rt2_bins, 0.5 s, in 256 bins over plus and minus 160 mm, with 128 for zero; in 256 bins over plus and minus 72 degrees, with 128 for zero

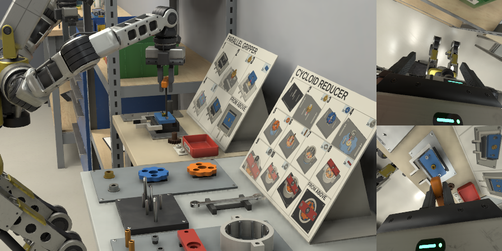R 434 -375 144, 0 0 -100, 87 -49 0, 17. L 255 114 224, 0 0 -100, 0 -100 0, 110. Base. Camera -194 -2085 584, 36 89 -29, 92 -38 -1

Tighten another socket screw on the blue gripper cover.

0 129 127 129 128 128 156 254 128 128 128 128 128 128 0 128 128 128
